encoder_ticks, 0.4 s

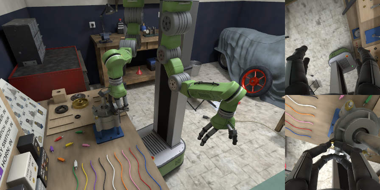R joints -50 24 55 24 133 129 -97, 435 221 161, 0 0 -100, 17 -98 0, 3, tips 18 -9 146, 18 10 146, -18 5 143, -18 -4 143. L joints 85 -13 43 83 60 -148 123, 114 573 70, 0 0 -100, 85 -53 0, 126, tips 18 74 147, 18 -74 147, -18 -74 147, -18 74 147. Torso joints 723. Base. Camera 693 832 645, -47 -71 -52, -83 55 -1
1483,2322,2674,2322,3567,3520,945,3,18,-9,146,18,10,146,-18,5,143,-18,-4,143,3016,1904,2535,2989,2732,368,3450,126,18,74,147,18,-74,147,-18,-74,147,-18,74,147,723,0,0,2048

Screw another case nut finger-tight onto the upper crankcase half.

1477,2383,2581,2359,3562,3528,1479,0,18,1,142,18,-5,139,-18,-3,140,-18,4,140,3015,1908,2526,2996,2735,363,3454,126,18,74,147,18,-74,147,-18,-74,147,-18,74,147,723,0,0,2048
